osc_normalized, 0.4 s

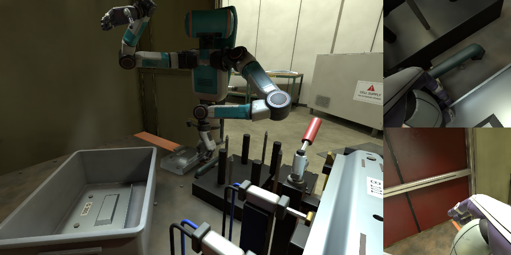R 518 -136 612, 56 50 -66, 73 -67 11, 93, tips 15 -10 122, 21 103 119, 4 105 123, -13 105 119, -28 102 98. L 360 187 25, 15 -41 -90, 4 -91 42, 1, tips 15 -46 120, 20 -61 121, 4 -63 122, -12 -62 119, -27 -67 108. Camera 1002 696 468, -71 -62 -33, -65 76 -1

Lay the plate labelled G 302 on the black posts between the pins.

[0.000, 0.000, 0.000, 0.000, 0.000, 0.000, -1.00, 0.000, 0.000, 0.000, 0.000, 0.000, 0.000, 0.000, 0.000, 0.000, 0.000, 0.000, 0.000, 0.000, 0.000, 0.000, -0.002, 0.008, 0.266, -0.004, -0.001, 0.009, 1.00, 0.000, 0.000, 0.000, 0.000, 0.000, 0.000, 0.000, 0.000, 0.000, 0.000, 0.000, 0.000, 0.000, 0.000, 0.000]
